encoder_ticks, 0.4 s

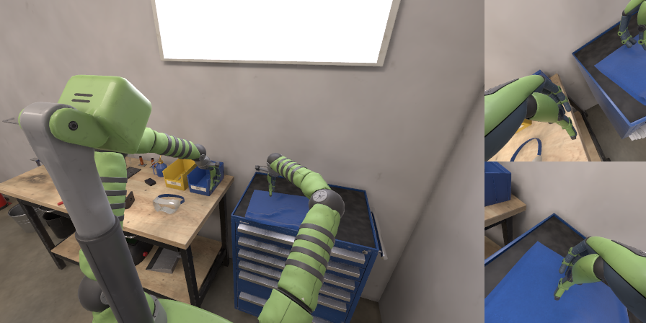R joints 9 60 46 68 -79 56 42, 807 -78 1042, -8 -1 -100, 99 12 -8, 32, tips 15 17 147, 23 64 144, 6 65 144. L joints -18 26 -12 100 -38 28 33, 682 202 1097, -7 0 -100, -100 -1 7, 34, tips 15 -16 147, 23 -65 144, 6 -66 144. Torso joints 523. Camera -174 -262 1761, 83 29 -48, 33 -94 -1
2152,2725,2576,2823,1145,2680,2530,32,15,17,147,23,64,144,6,65,144,1846,2343,1912,3183,1620,2366,2419,34,15,-16,147,23,-65,144,6,-66,144,523

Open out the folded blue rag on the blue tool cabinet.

2079,2776,2556,2745,1137,2699,2549,32,15,16,147,23,64,144,6,65,144,1944,2322,1962,3143,1685,2393,2285,35,15,-16,146,23,-66,144,6,-66,144,522
